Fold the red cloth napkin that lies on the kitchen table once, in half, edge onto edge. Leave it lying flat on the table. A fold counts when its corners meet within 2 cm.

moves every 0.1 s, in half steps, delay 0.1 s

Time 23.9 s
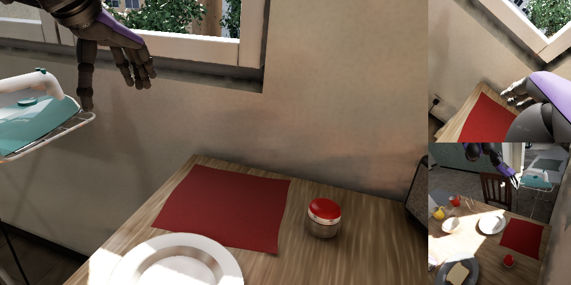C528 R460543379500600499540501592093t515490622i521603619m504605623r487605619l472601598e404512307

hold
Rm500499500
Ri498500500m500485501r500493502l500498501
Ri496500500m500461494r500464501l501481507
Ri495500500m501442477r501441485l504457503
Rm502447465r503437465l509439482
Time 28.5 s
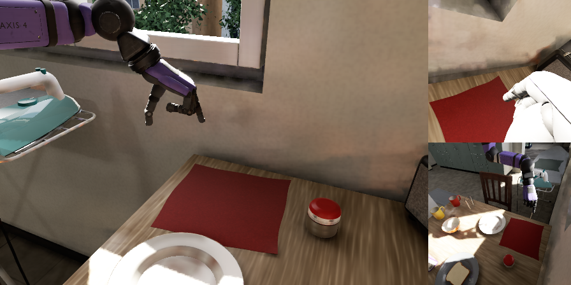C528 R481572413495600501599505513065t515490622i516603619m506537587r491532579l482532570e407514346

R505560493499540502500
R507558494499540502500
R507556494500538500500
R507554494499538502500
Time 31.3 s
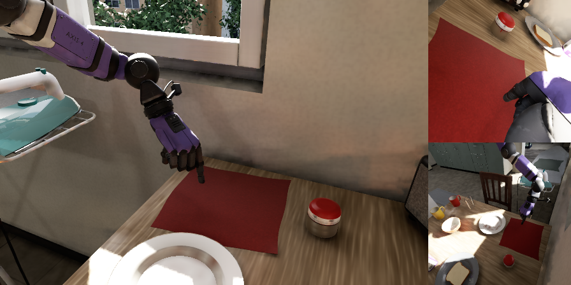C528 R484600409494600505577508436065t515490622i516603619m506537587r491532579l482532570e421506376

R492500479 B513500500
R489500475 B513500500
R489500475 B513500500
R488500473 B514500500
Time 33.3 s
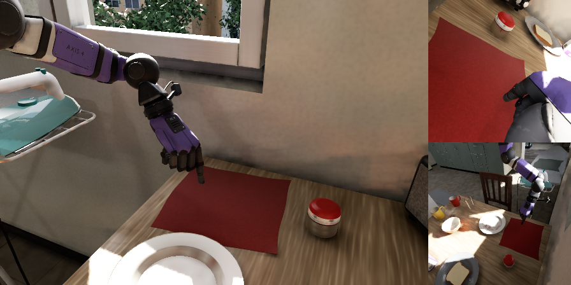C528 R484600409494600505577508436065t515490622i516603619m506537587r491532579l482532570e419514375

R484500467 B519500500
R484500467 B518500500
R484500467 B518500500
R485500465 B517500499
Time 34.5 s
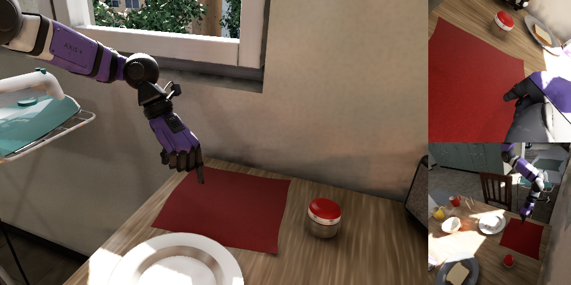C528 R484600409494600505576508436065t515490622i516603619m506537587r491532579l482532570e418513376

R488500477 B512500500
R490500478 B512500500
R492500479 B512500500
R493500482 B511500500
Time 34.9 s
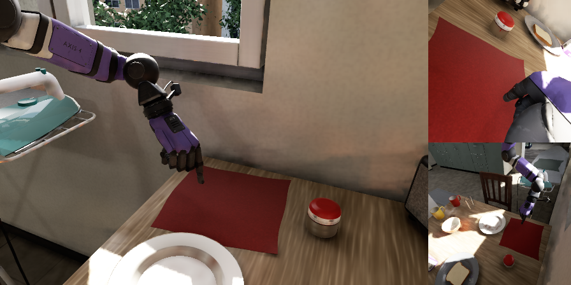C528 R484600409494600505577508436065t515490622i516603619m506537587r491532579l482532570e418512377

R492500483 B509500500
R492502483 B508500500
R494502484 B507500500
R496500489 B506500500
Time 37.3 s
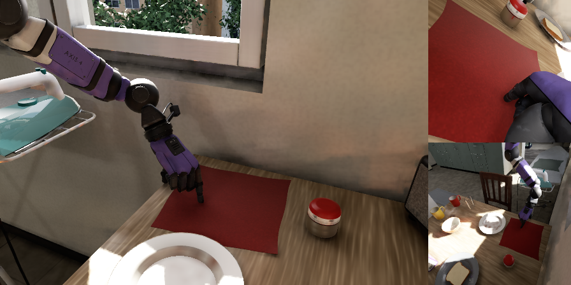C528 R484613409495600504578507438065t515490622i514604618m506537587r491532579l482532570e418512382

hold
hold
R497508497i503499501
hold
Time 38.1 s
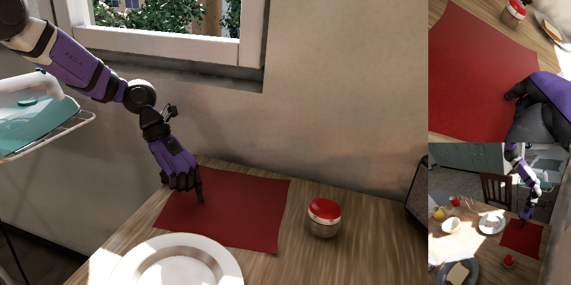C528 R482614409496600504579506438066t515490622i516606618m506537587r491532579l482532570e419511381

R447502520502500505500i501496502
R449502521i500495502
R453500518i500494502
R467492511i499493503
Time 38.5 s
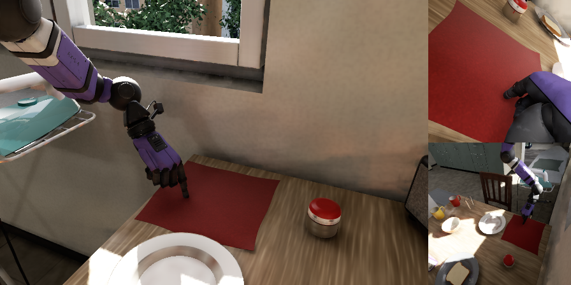C528 R473613413495600505579507438067t515490622i518606618m506537587r491532579l482532570e426511375

R483484503i499493502
R496484500i498497501
Ri499502499
hold
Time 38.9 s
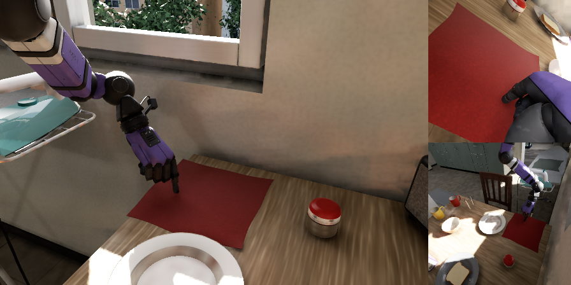C528 R470611414494600505579508439063t515490622i516600620m506537587r491532579l482532570e430510373

Ri500503499
hold
R500504500
R500510500
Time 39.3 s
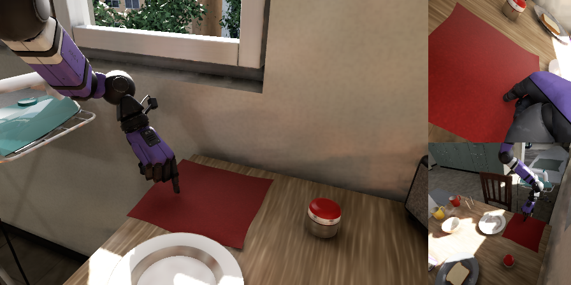C528 R470611414494600505578508438065t515490622i516603619m506537587r491532579l482532570e430510373

R499514502
R499514502
R500510500
hold
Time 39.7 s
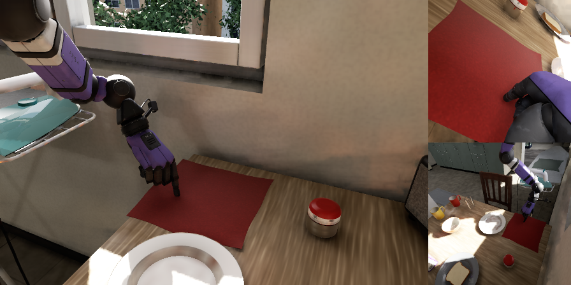C528 R470613414494600505578508438065t515490622i515604618m506537587r491532579l482532570e430510374

R496504500
R490504502
R488504503
R485504504i500498501
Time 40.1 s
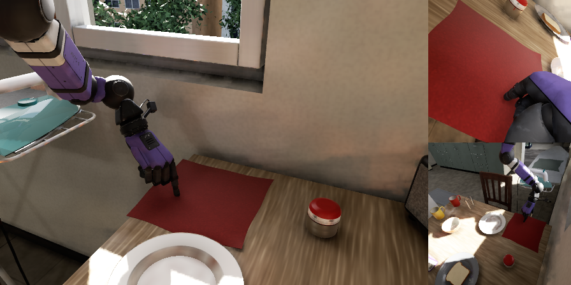C528 R469613414495600505579507438067t515490622i516606617m506537587r491532579l482532570e432510374

R487496505i500496501
R492486503i500495502
R497482503
Ri499500500
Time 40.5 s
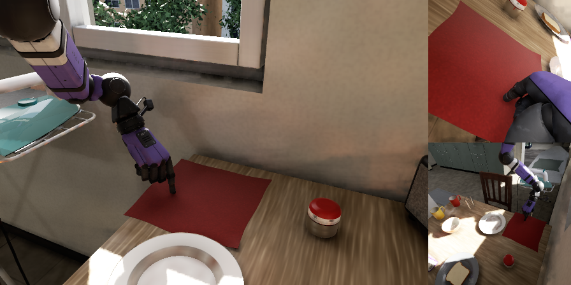C528 R467612415494600505579507439065t515490622i516603619m506537587r491532579l482532570e433510374

Ri500501500
hold
Ri500501500
R502500501
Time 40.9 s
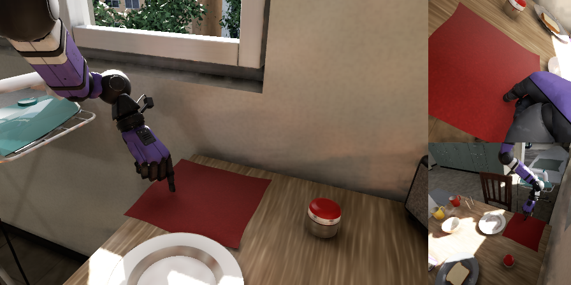C528 R467611415494600505578508438065t515490622i516603619m506537587r491532579l482532570e433510373

R514502517495500496500
R530506535493500490500
R538508552490500487500
R543506545489500486500
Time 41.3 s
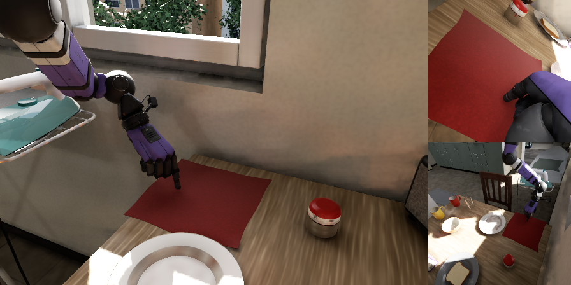C528 R472612420499600501579502438065t515490622i516603619m506537587r491532579l482532570e431513383

R541506546489500486500
R539508546489500486500
R524512530487500481500
R509514515483500475500
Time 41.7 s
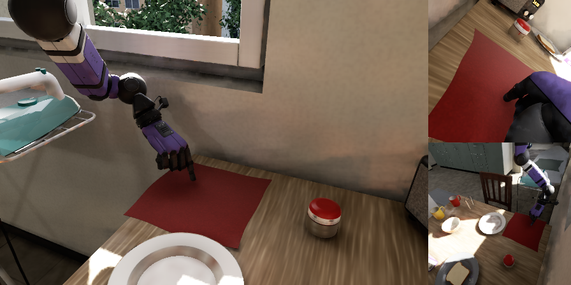C528 R479613428506600494578491439065t515490622i516603619m506537587r491532579l482532570e430514397

R504510500485500480500
R518502495491500490500
R529500484
R530500482
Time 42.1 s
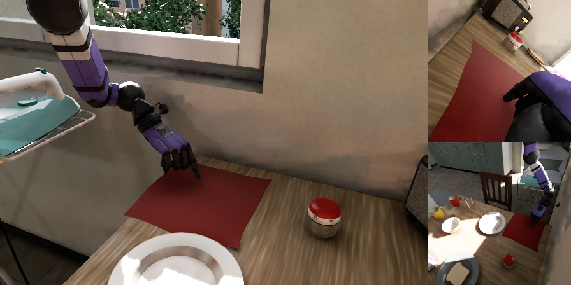C528 R482615428518597486577477440065t515490622i516603619m506537587r491532579l482532570e430514412

R524496491506500507500
R519488491512500516500
R516484489515500520500
R516482488514500517500
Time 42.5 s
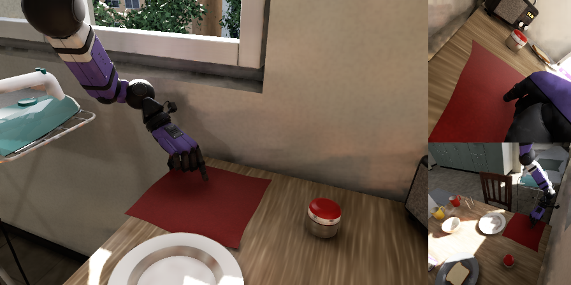C528 R487613425509599492578488439065t515490622i516603619m506537587r491532579l482532570e430514401

R521486492513500515500
R525488489510500511500
R518492493508500508500
R508496497
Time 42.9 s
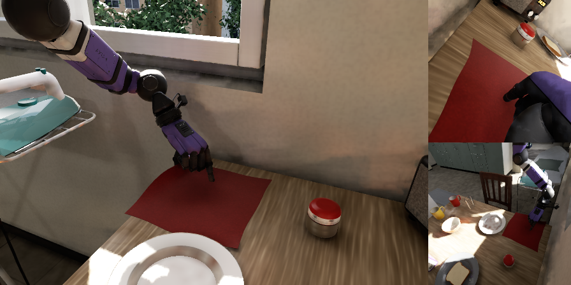C528 R490611424501600499579499438065t515490622i516603619m506537587r491532579l482532570e428514395

R501500498
hold
hold
hold
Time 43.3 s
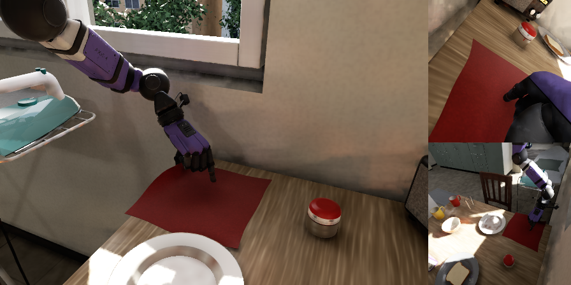C528 R490611424500600500579500438065t515490622i516603619m506537587r491532579l482532570e428514394

R496500505t500506500i500495502
R490500507t500512500i500489503
R489500510t500512500
R488500508t500511500i499489502
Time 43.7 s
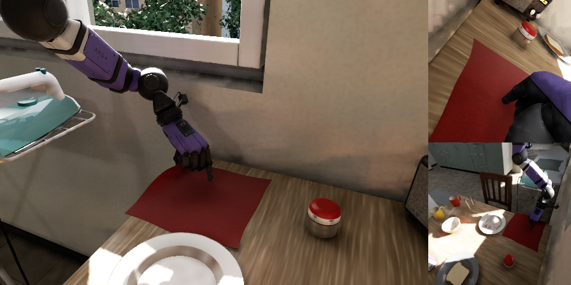C528 R489610425500600500579500438054t515498622i516596621m506537587r491532579l482532570e428514394

R490500509t500512500i499491502
R488500508t500511500i500492501
R489500510t500509500i500489501
R487500510t500506500i500484501
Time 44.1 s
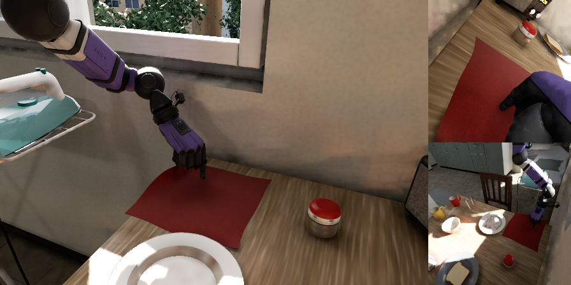C528 R487610426500600500579500438035t515511622i515586623m506536587r491532579l482532570e428514395

R488500508t500504500i500485500
R488500508t500504500
R490500509t500505500i500491500
R490500509t500507500i500496500
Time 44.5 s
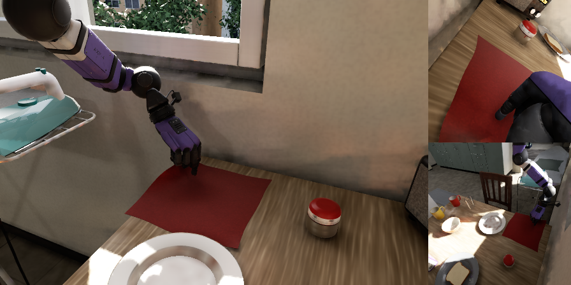C528 R485610428500600500579500438021t515517622i515569623m506536587r491532579l482532570e429514395

R488500508t500508500i500497500
R488500508t500510500i500496500
R489500510t500509500i500499500
R490500509t501508498i502490498m500499499r500499498l500500499
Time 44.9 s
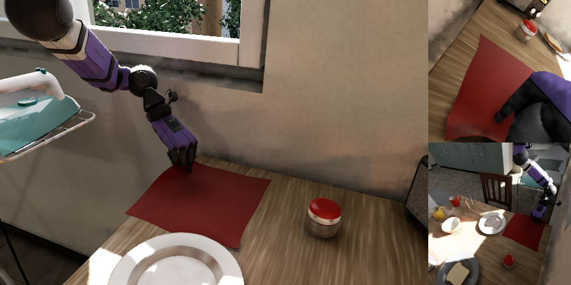C528 R482610430500600500579500438009t515526622i515564623m506536587r491532579l482532570e429514396

Rt500503500i500498500m501500500r500500499l500500501
Rt500505498i500495499m500500499l500500501
Rt501514495i502488496m500499497r500499496l501499498
Rt500502500i500499500m500500501r500500499l500500501
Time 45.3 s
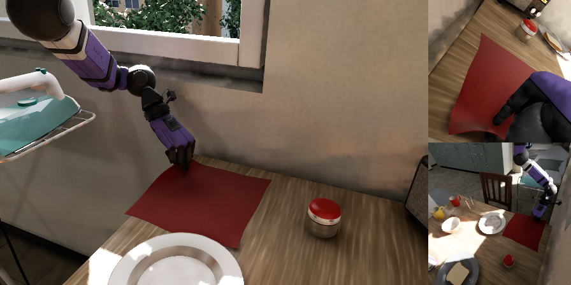C528 R481610430500600500579500438000t515532621i516560622m506536586r491532578l482532570e430514396

Rt500507498i501493498m500499498r500499497l501500498
Rt499494503i498509502m500501502r500500501l500501502
hold
Rt501506501i502495499
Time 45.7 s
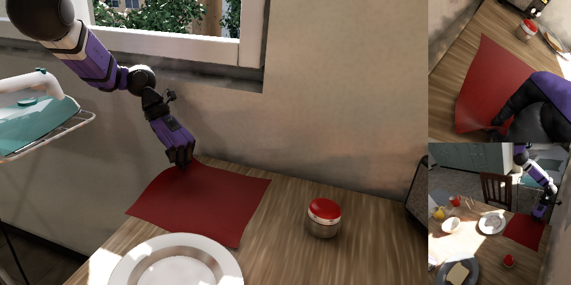C528 R481610430500600500579500438000t515537621i517557621m506536585r491531577l482532569e430514396

Rt502514497i503492498
Ri503492498
Ri502498500
hold
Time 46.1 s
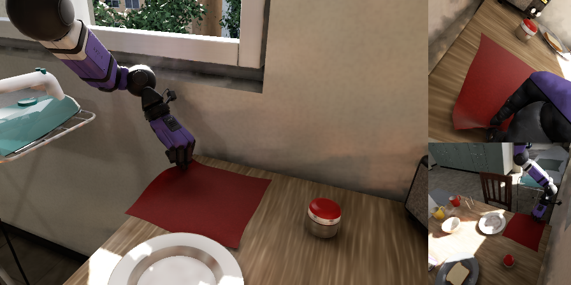C528 R481610430500600500579500438000t516540622i519555621m506537587r491531578l482532570e430514396

Ri502498499
hold
hold
Rt501508497
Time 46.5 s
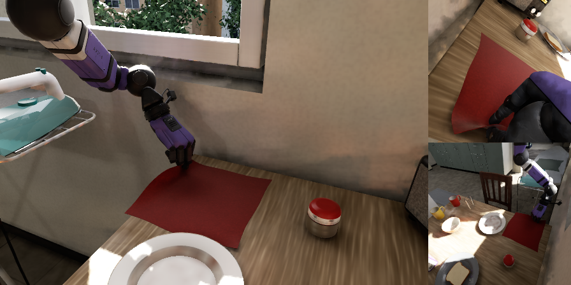C528 R481610430500600500579500438000t517541621i521556621m506537587r491531578l482532570e430514396

hold
hold
hold
R513490495
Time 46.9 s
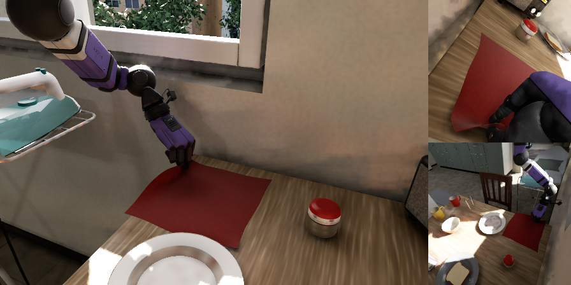C528 R481610430500600500579500438000t517542621i521556621m506537587r491531578l482532570e430514396

R527480488500502500500
R536476483
R534480482500502500500
R534482482503502503500
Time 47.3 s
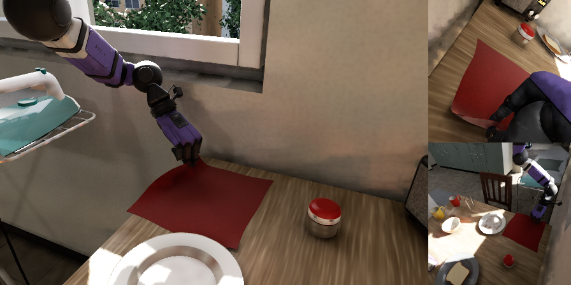C528 R487606428500600500578500437000t517542621i521556621m506537587r491531578l482532570e429514395

R536484483506502507500
R538488484510502511500
R538490484513502515500
R537490481513502515500
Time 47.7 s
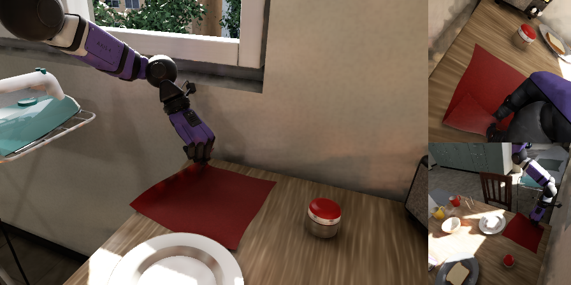C528 R493604425494600505577508437000t517542621i521556621m506537587r491531578l482532570e427514394

R537490481510500513500
R536494483509500510500
R538494484508500508500
R537496481508500508500
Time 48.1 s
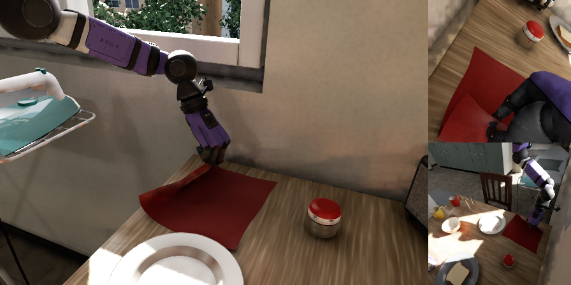C528 R500603422485598513575520437000t517542621i521556621m506537587r491531578l482532570e425514395

R533496484508500508500
R522498490
R509500495501500503500
hold
